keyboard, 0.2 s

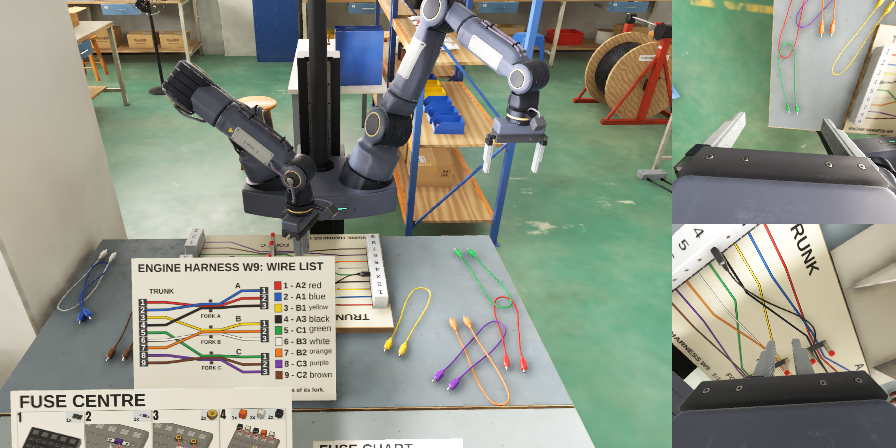R -87 735 1061, 0 100 0, -40 0 -92, 23. L 431 542 1151, 0 100 0, -100 0 -2, 110. Base. Camera 878, 0 52 85, 100 0 0

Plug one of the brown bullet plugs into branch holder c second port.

R> a48 s14 e8
